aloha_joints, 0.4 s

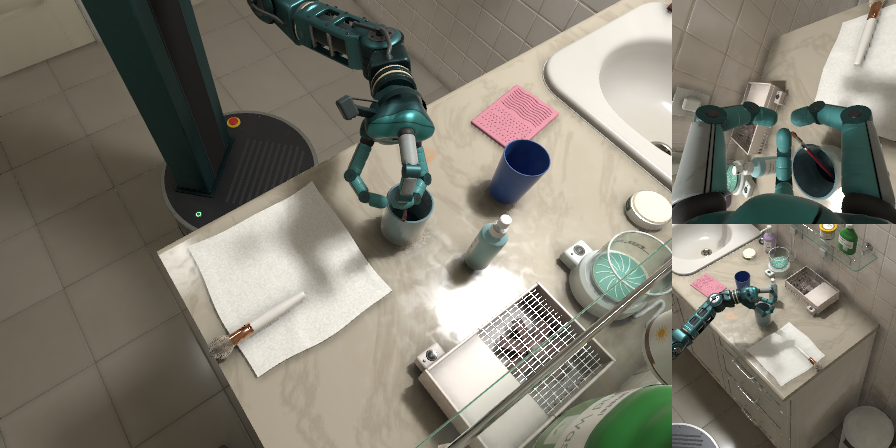R joints 37 25 79 -89 -36 -109, 482 -496 152, 15 -87 -48, -26 43 -86, 18, tips 0 -17 136, 15 9 136, -15 8 136. Torso joints 661. Camera 448 -810 670, -7 47 -88, 98 18 2
[0.650, 0.442, 1.380, -1.545, -0.622, -1.903, 0.12, 0.000, -0.017, 0.136, 0.015, 0.009, 0.136, -0.015, 0.008, 0.136, 0.661]

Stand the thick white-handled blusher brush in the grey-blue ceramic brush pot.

[0.664, 0.473, 1.364, -1.498, -0.662, -1.928, 0.12, 0.000, -0.017, 0.136, 0.015, 0.009, 0.136, -0.014, 0.009, 0.136, 0.661]
